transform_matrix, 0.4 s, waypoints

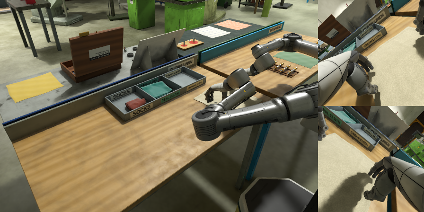R 530 -54 38, 2 0 -100, 100 1 2, 50, tips 13 18 134, 25 84 135, 7 84 135, -11 84 132. L 527 171 38, 2 0 -100, -100 -2 -2, 50, tips 13 -18 134, 25 -84 135, 6 -84 135, -12 -84 131. Base. Camera -64 1094 755, 62 -53 -58, -65 -76 -1
right matrix: -0.012 1.000 0.017 0.530 1.000 0.012 -0.001 -0.054 -0.001 0.017 -1.000 0.038; gripper: 0.050; thumb: 0.013 0.018 0.134; index: 0.025 0.084 0.135; middle: 0.007 0.084 0.135; ring: -0.011 0.084 0.132
left matrix: 0.019 -1.000 0.017 0.527 -1.000 -0.019 -0.001 0.171 0.002 -0.017 -1.000 0.038; gripper: 0.050; thumb: 0.013 -0.018 0.134; index: 0.025 -0.084 0.135; middle: 0.006 -0.084 0.135; ring: -0.012 -0.084 0.131
base: 0.000 0.000 0.000

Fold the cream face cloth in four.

right matrix: -0.012 1.000 0.017 0.530 1.000 0.012 -0.001 -0.054 -0.001 0.017 -1.000 0.020
left matrix: 0.018 -1.000 0.017 0.527 -1.000 -0.018 -0.002 0.171 0.002 -0.017 -1.000 0.019; thumb: 0.013 -0.017 0.134; ring: -0.012 -0.085 0.131
